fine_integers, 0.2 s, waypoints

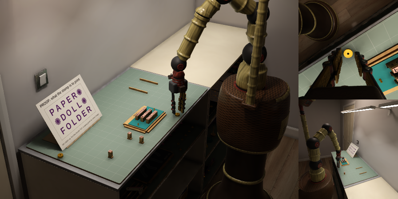R 345 271 961, -1 0 -100, 51 86 -1, 34. Base. Camera -509 2116 2228, 42 -75 -51, -87 -49 0
34540,27064,96119,-8316,-30204,85,3427,0,0,0

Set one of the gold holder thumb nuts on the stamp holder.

34525,26993,94605,-8202,-30267,20,3428,3,8,1
